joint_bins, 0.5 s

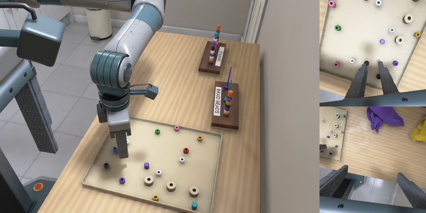R joints 120 57 -89 114 -63 106 -118, 479 -313 369, 0 0 -100, 0 -100 0, 128. L joints 84 18 -94 115 -98 88 -60, 483 5 60, 0 1 -100, 39 -92 -1, 29. Torso joints 754. Base. Camera 669 -450 655, -13 72 -68, 98 18 0

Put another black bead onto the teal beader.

128 128 128 128 128 128 128 255 124 118 126 134 123 129 145 58 128 128 128 128
